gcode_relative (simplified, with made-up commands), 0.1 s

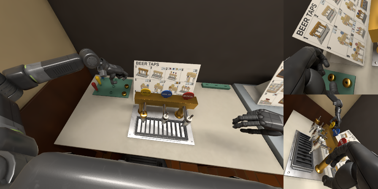R 251 -386 222, 14 38 -91, 31 86 40, 26, tips 15 26 124, 24 67 126, 7 68 126, -10 40 66, -21 39 60. L 487 199 186, 0 0 -100, -64 77 0, 22, tips 16 -21 106, 17 -73 108, 6 -43 74, -10 -40 66, -22 -39 60. Base. Head 7 52. Camera 76 8 623, 60 7 -80, 12 -99 0

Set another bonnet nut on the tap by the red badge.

T1 G91 G1 X0.0 Y0.0 Z0.0 A0.0 B0.0 C0.0 S26.4
T2 G91 G1 X6.0 Y1.8 Z-14.1 A0.0 B0.1 C0.9 S21.9
